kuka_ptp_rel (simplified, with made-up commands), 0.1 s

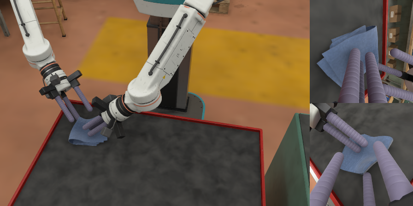R joints 120 48 34 100 23 -15 53, 716 -170 1009, 50 67 -55, 86 -30 42, 62. L joints 113 -4 23 66 55 -43 0, 750 -127 987, 15 -73 -67, 14 -65 74, 13. Torso joints 794. Camera 1327 205 1766, -68 -14 -72, -20 98 0

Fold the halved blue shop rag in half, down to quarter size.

L: GRIP(14.0)
